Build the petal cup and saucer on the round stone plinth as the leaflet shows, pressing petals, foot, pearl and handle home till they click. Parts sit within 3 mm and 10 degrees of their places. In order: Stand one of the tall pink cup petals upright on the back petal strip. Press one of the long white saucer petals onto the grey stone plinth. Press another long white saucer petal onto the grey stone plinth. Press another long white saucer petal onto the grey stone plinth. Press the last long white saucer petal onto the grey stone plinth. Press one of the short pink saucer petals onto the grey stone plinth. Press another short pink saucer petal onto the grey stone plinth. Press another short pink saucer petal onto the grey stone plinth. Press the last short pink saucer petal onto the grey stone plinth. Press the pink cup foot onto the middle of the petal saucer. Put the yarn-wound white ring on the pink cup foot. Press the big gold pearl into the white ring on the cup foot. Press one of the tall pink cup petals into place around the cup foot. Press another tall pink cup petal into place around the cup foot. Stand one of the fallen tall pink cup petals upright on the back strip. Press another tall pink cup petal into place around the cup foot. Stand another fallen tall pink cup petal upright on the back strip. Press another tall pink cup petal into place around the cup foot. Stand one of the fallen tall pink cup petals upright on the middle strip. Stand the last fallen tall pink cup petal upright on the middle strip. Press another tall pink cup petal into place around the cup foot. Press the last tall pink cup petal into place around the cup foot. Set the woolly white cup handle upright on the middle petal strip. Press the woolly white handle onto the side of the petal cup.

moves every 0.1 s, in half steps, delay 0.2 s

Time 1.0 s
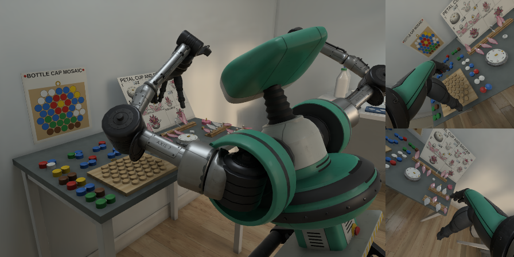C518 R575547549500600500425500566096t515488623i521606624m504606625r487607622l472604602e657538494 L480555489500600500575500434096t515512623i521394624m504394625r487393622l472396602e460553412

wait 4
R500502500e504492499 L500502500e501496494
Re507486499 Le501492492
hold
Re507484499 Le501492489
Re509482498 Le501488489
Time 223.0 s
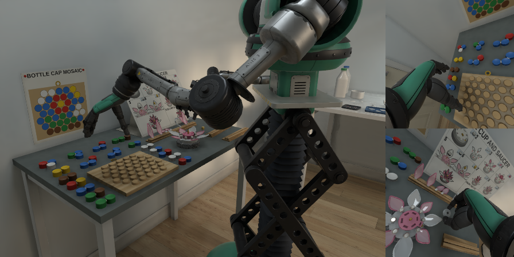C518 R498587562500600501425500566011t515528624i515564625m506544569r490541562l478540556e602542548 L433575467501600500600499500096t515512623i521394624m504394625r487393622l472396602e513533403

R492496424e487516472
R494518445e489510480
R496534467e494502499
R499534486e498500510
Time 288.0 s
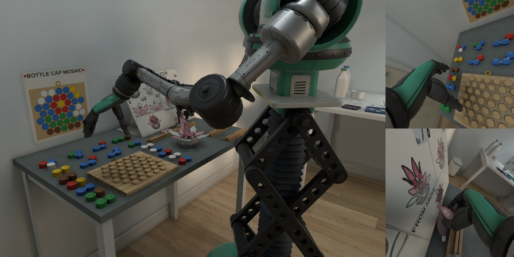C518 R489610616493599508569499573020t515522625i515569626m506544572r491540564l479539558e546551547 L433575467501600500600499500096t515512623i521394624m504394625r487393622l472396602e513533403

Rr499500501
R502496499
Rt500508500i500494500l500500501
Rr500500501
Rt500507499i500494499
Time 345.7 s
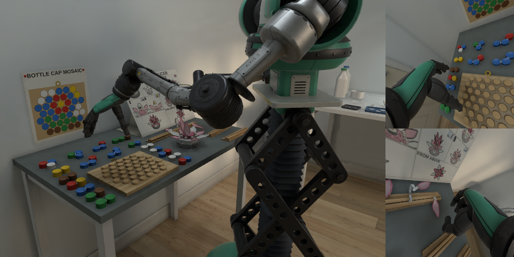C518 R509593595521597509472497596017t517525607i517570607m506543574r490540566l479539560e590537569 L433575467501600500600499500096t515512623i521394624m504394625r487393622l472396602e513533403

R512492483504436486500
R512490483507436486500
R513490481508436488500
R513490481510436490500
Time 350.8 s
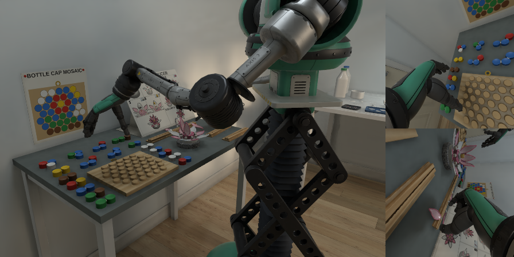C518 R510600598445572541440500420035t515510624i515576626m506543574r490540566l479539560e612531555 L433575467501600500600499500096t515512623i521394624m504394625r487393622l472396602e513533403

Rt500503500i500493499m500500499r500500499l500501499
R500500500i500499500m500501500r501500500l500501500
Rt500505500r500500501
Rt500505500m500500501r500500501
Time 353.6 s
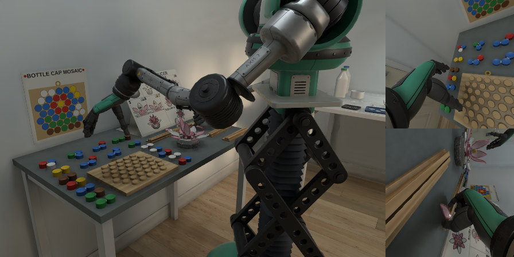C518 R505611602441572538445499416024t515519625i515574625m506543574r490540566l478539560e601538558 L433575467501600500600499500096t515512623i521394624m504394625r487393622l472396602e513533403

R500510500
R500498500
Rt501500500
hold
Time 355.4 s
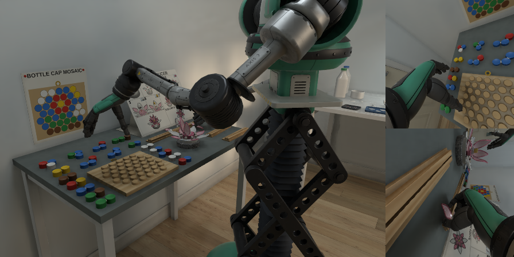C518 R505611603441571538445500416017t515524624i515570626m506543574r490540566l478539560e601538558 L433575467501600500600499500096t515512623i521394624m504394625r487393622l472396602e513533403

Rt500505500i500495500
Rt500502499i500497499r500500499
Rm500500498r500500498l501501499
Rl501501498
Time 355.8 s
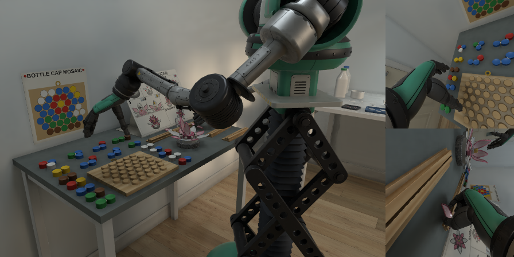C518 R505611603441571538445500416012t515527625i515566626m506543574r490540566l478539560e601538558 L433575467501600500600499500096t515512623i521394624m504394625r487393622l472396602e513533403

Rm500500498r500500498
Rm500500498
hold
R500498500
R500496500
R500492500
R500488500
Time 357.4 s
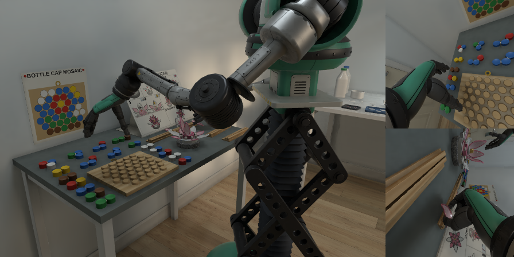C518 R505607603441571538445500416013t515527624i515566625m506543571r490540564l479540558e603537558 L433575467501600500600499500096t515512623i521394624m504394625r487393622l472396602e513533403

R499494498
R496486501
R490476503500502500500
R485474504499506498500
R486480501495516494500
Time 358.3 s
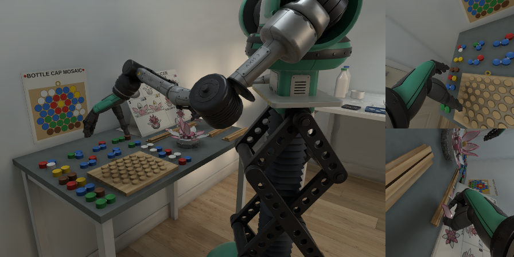C518 R502602603451575543434500425013t515527624i515566625m506543571r490540564l479540558e605533561 L433575467501600500600499500096t515512623i521394624m504394625r487393622l472396602e513533403

R486488499480558488500
R486488501475562489500
R485488504474564490500
R488490505474562493500
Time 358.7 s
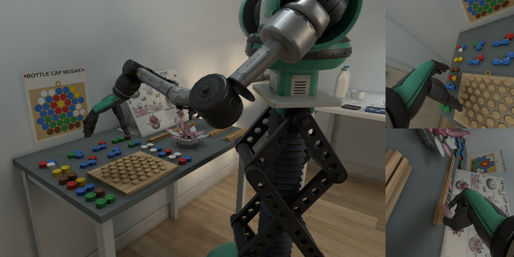C518 R501601604479586546409500459013t515527624i515566625m506543571r490540564l479540558e605535560 L433575467501600500600499500096t515512623i521394624m504394625r487393622l472396602e513533403

R489490506475562495500
R492492506475562498500
R491494505473562502500e460530471
R493494504473562504500e473514496
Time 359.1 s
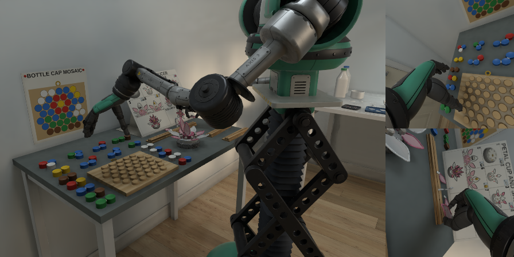C518 R500600604498594535400500497013t515527624i515566625m506543571r490540564l479540558e595546547 L433575467501600500600499500096t515512623i521394624m504394625r487393622l472396602e513533403

R492494506474562506500e480508504
R495494507474562509500e479510494
R495494507475560513500e485506497
R497496503477560516500e494502502
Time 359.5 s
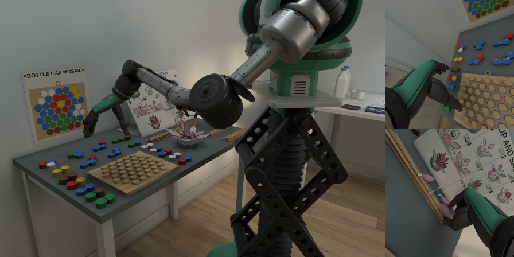C518 R499599604506599513410500544013t515527624i515566625m506543571r490540564l479540558e590549546 L433575467501600500600499500096t515512623i521394624m504394625r487393622l472396602e513533403

R497496503478560518500e498500504
R498494504481562521500e498504494
R498494504484562521500e499502493
R498496501485560523500e503500495
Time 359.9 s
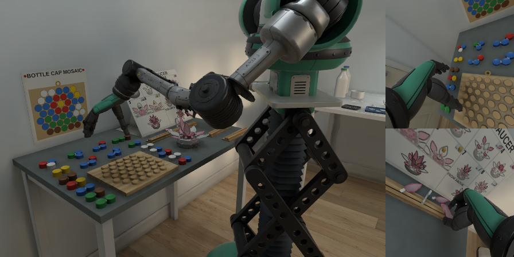C518 R498598605498600498433500574013t515527624i515566625m506543571r490540564l479540558e590549546 L433575467501600500600499500096t515512623i521394624m504394625r487393622l472396602e513533403

R497494500489560525500e505498496
R497496500490562526500e503500495
R497498500493562526500e503500495
R499498498496560527500e501502494
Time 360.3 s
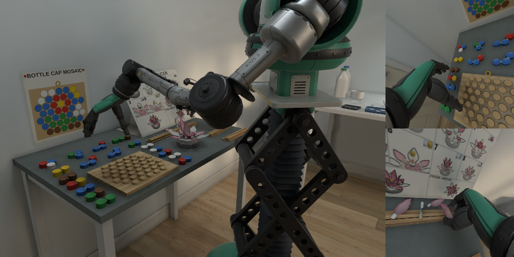C518 R497597605477597494476500597013t515527624i515566625m506543571r490540564l479540558e591549545 L433575467501600500600499500096t515512623i521394624m504394625r487393622l472396602e513533403

R497496497500560528500e496502495
R496496495502562527500e490504498
R493496495504560527500e484506503
R493500498508556525500e479506507
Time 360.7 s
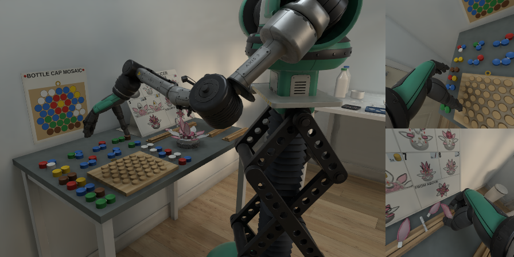C518 R496596605460592506514500599013t515527624i515566625m506543571r490540564l479540558e590549544 L433575467501600500600499500096t515512623i521394624m504394625r487393622l472396602e513533403

R493500498508550522500e472508507
R490500500506540516500e469508500
R489504499505530512500e470508501
R492512499504516505500e478506502
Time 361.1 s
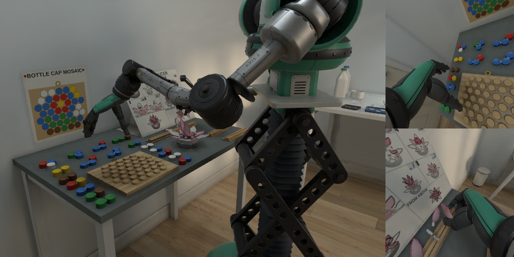C518 R494596605452584527550500587013t515527624i515566625m506543571r490540564l479540558e585551545 L433575467501600500600499500096t515512623i521394624m504394625r487393622l472396602e513533403

R497520500e491504502
R500518500500500500500e497502500
R500510500
R500504500
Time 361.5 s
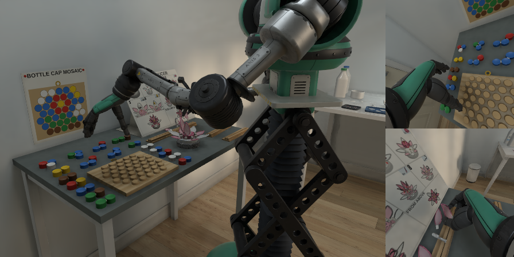C518 R493599606452581534558500581013t515527624i515566625m506543571r490540564l479540558e582552545 L433575467501600500600499500096t515512623i521394624m504394625r487393622l472396602e513533403

hold
hold
hold
R500502500500504500500
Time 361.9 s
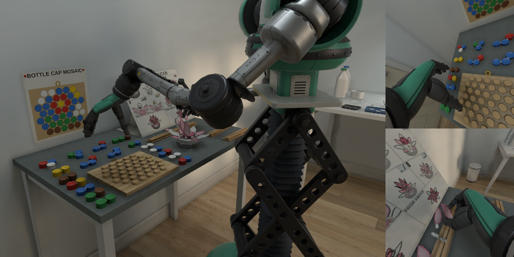C518 R493600606452581534558500581013t515527624i515566625m506543571r490540564l479540558e582552545 L433575467501600500600499500096t515512623i521394624m504394625r487393622l472396602e513533403

R500504500502508499500
R499508498500508497500
R499510498
R498508501
R501508502
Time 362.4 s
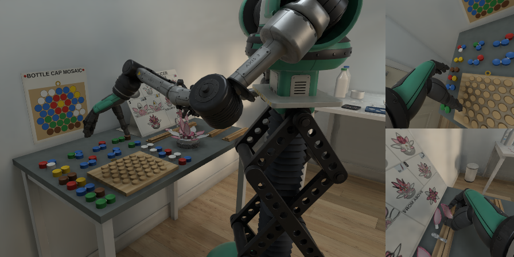C518 R493601605455582536561500579013t515527624i515566625m506543571r490540564l479540558e580553544 L433575467501600500600499500096t515512623i521394624m504394625r487393622l472396602e513533403

R501506502
R502506499
hold
hold
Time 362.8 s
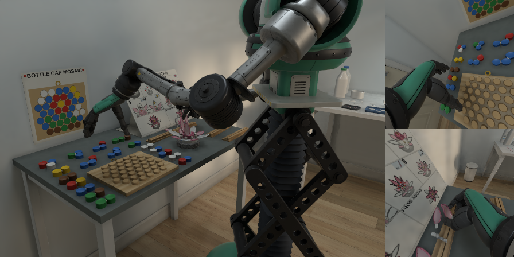C518 R493602606455582536562500579013t515527624i515566625m506543571r490540564l479540558e579553544 L433575467501600500600499500096t515512623i521394624m504394625r487393622l472396602e513533403

hold
R500500500501500502500
R502504499503502503500
R502506499503502503500
R500508500
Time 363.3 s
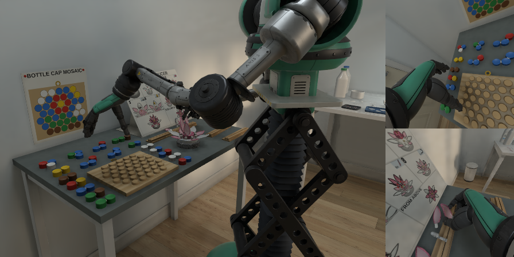C518 R493603606454581536562500579013t515527624i515566625m506543571r490540564l479540558e580553543 L433575467501600500600499500096t515512623i521394624m504394625r487393622l472396602e513533403

R500506500
R500506500
R500504500
hold
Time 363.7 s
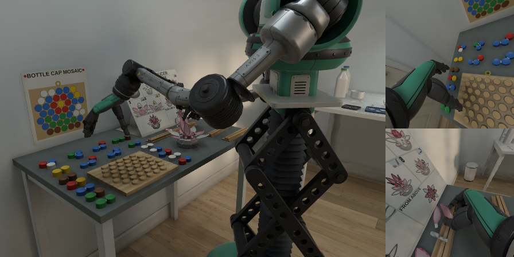C518 R493605606454580537562500578013t515527624i515566625m506543571r490540564l479540558e579553543 L433575467501600500600499500096t515512623i521394624m504394625r487393622l472396602e513533403

hold
Rt500501500i500499500
Rt500499500i500499500
Ri500501500
Rt500498500i500502500
Rt500498500i500503500
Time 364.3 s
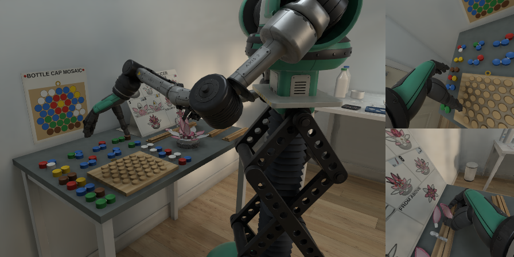C518 R493605606454580537562500578014t515526624i515566625m506543571r490540564l479540558e579553543 L433575467501600500600499500096t515512623i521394624m504394625r487393622l472396602e513533403

Rt500497500i500503500
Ri500504500m500500501r500500501l500500501
Rt500498500m500500502r500500502
hold
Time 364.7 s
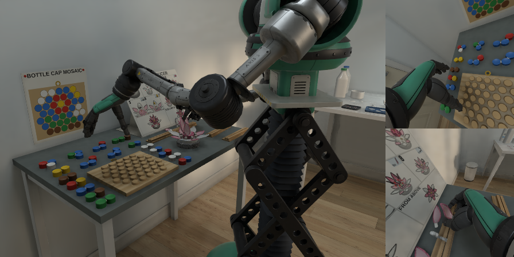C518 R493605606454580537562500578018t515524624i516569625m506543571r490540564l479540558e579553543 L433575467501600500600499500096t515512623i521394624m504394625r487393622l472396602e513533403

Rm500500502l500499501
hold
Ri499500500
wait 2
R502492499
R503484497
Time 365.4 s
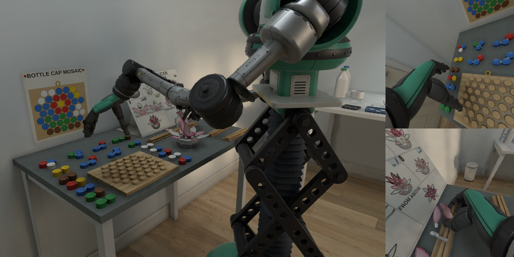C518 R493605606454580537562500578020t515522624i515572625m506543574r490540566l479539559e579553543 L433575467501600500600499500096t515512623i521394624m504394625r487393622l472396602e513533403

R505474496
R505466496t500502500i500497500
R501458502500498500500t500504500i500495500e510494510
R496458508499492498500t500504500i500495500e512492518
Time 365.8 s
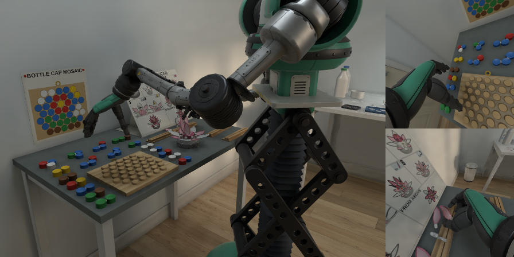C518 R493600605454580537562500578020t515522624i515571625m506543574r490540566l479539559e581553542 L433575467501600500600499500096t515512623i521394624m504394625r487393622l472396602e513533403

R496468511495476497500t500504500i500495500e524484529
R498484510491460492500t500503500e540476539
R498488510491448489500t500501500i500497499e550466552
R498490510490442488500i500499500e548458561
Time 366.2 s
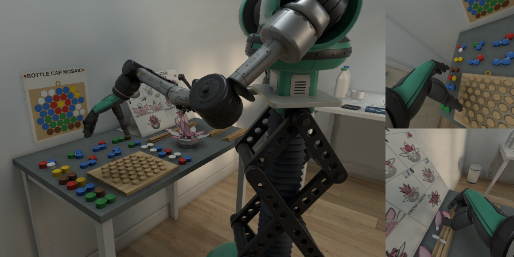C518 R493594607451584524546501589012t515527624i515566626m506543574r490540566l479539559e586550548 L433575467501600500600499500096t515512623i521394624m504394625r487393622l472396602e513533403

R495490509490438485500t500501500i500497500e543450568
R495492509492438484500i500498500m500500499r500500499l500501499e534444573
R495492509494438484500i499500500m500500501r500500501l500500501e527438576
R496492511494440484500i500501500l500500501e518432578
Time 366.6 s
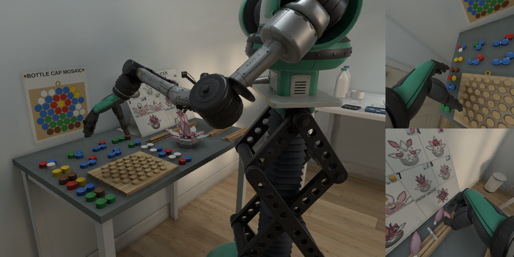C518 R492592607454589501510504599010t515528624i515563625m506543574r490540566l479539559e594540561 L433575467501600500600499500096t515512623i521394624m504394625r487393622l472396602e513533403

R493492511496440483500r500500501
R493492511499440483500i500501500
R493492511500438482500
R495492509502440483500
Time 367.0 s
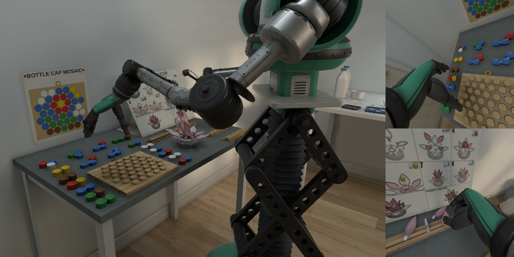C518 R490591609469593482468507594010t515528624i515564625m506543575r490540566l478539560e596526577 L433575467501600500600499500096t515512623i521394624m504394625r487393622l472396602e513533403

R492492509503444485500
R492494506504452486500e471450540
R492492506504460489500e477474522
R494494505504468492500e483484514
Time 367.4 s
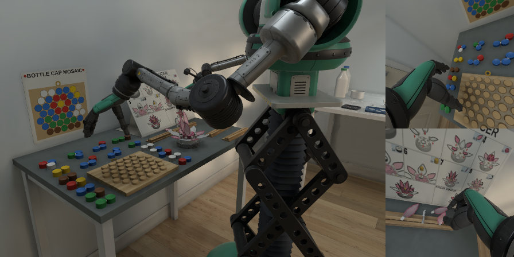C518 R489589610488596475435511575011t515528624i515565625m506543575r490540566l478539560e591512588 L433575467501600500600499500096t515512623i521394624m504394625r487393622l472396602e513533402

R495498507503476495500e486492509
R495500507503486497500e490502503
R497500505502494499500e497510497
R501504502e501514494
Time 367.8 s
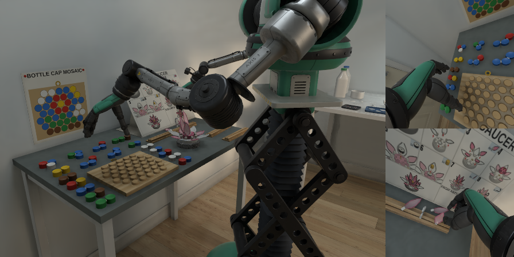C518 R488589611496597476423513563011t515528624i515565625m506543575r490540566l478539560e587511590 L433575467501600500600499500096t515512623i521394624m504394625r487393622l472396602e513533403

Re501512494
hold
hold
hold
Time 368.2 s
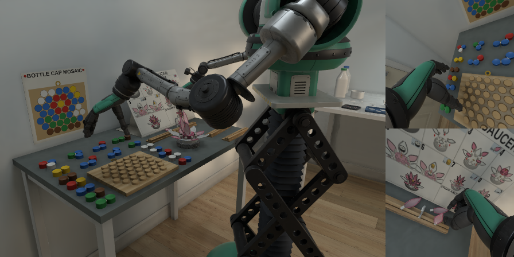C518 R488589611497597476423513562011t515528624i515565625m506543575r490540566l478539560e588513589 L433575467501600500600499500096t515512623i521394624m504394625r487393622l472396602e513533403

hold
R499508493
R499518486
R500526482500502500500
R504528483
